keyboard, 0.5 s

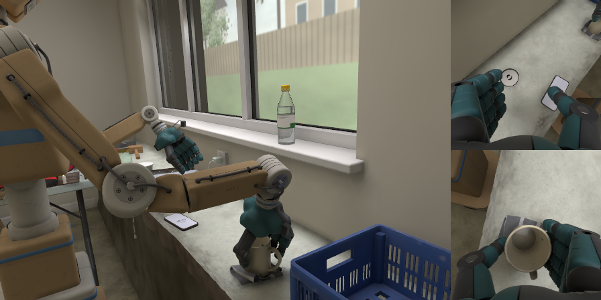R 60 474 796, -14 94 31, 74 -11 66, 69, tips 0 -50 180, 43 45 184, 14 46 184, -14 45 184, -43 45 184. L -190 344 1302, 54 82 -18, -28 -2 -96, 96, tips 0 62 181, 43 -59 184, 14 -59 184, -14 -59 184, -43 -59 184. Camera 547, -1 22 98, 100 6 0

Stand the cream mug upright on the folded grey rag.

R> z13 thumb 0 -28 3 index 0 17 1 middle 0 18 1 ring 0 18 1 little 0 18 1 L> x1
